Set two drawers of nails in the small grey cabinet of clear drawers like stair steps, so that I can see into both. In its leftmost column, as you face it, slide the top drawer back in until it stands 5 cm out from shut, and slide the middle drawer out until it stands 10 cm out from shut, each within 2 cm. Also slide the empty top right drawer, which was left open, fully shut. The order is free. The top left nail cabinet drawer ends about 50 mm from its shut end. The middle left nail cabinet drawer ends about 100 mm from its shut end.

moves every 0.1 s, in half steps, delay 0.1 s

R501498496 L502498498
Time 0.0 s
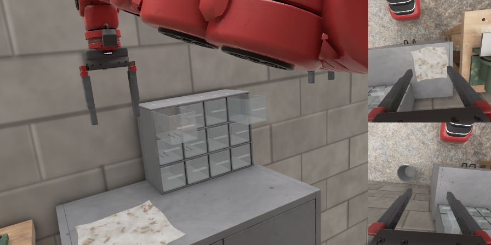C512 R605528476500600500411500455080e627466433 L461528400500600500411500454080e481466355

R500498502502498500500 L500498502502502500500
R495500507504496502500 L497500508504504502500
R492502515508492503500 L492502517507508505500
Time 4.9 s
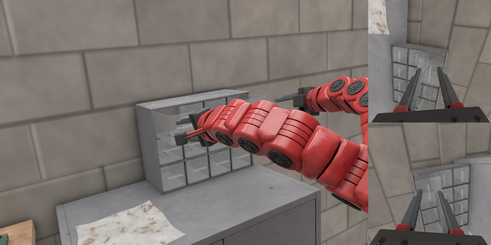C512 R570546480455523586490595470033e592552375 L494547436456523587470405510035e562551350

R485502492527498491497 L529502512509502525500
R487502492525498493500 L527502512509502523500
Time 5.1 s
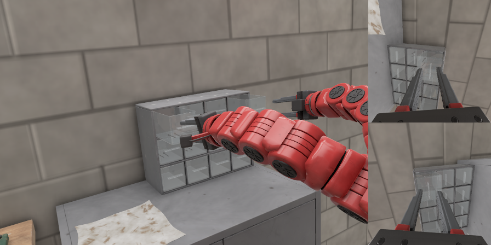C512 R568546479454516588493597478033e594555374 L497547437455516588479402507032e563555347

R487502492523498493500 L523498511509502523497
R487504492521500495500 L521500509507502521500
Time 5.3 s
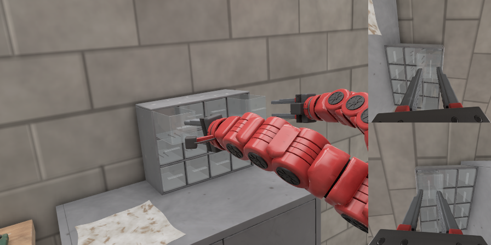C512 R567547479454511588496599485030e596559372 L499547439455511588485401505032e564557346

R487504492519500494500e517530490 L521500507508502519500
R491502493517500496500e515526492 L519502507506502515500
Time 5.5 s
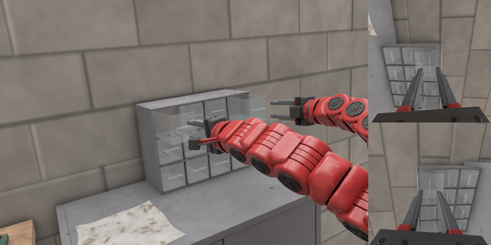C512 R566547479454507589497600491030e598561372 L500547439454507589491400503029e563560344

R493500495514500498497 L516500504504500513500
R496498498510500499497 L510500503503500508500
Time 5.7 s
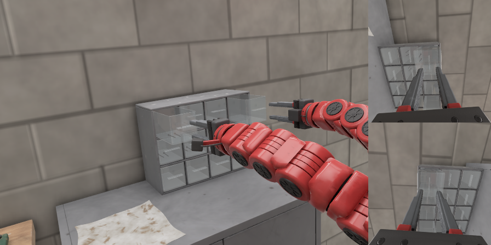C512 R565548478454504589499600495030e599564371 L502548440455503589496400501029e563562343

R500496498506500499497
R500498498502500498497
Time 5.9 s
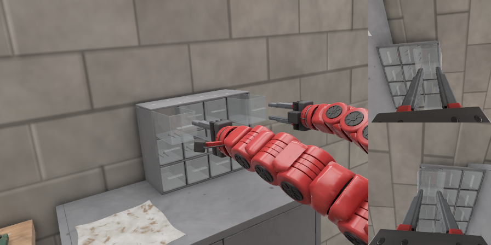C512 R565548478454501589499600498030e600565370 L503548441455501589499400501029e563563342

R500498498500500500497
R500498498500500500497
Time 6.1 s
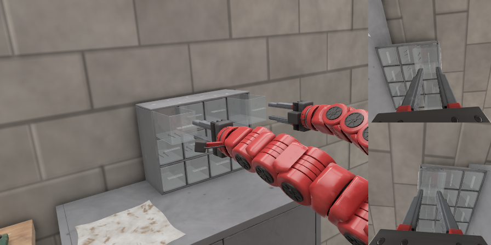C512 R565548478454500589499600499030e600565370 L503548441455501589499400500029e563563342

R500496498500500500497
hold
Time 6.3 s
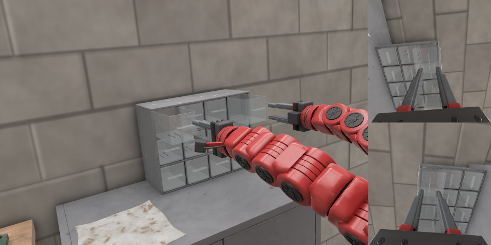C512 R565548478454500589500600499027e600565370 L503548441455500589500400500029e563564342

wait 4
R501498496 L501496496
R501496496 L501494496
hold
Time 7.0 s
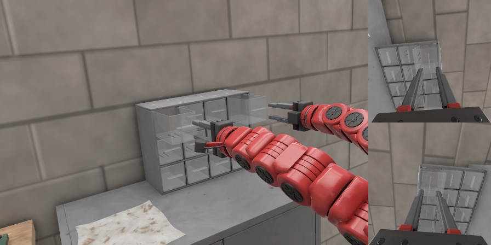C512 R565548478454501589500600499027e600565371 L503548441455500589499400500029e563564342

hold
R501496496
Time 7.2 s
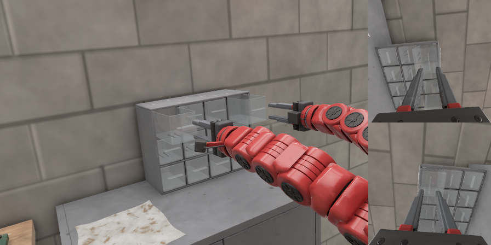C512 R565548478454501589500600499027e600565370 L503548441455500589499400500029e563563342

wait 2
R498496504
R495496509
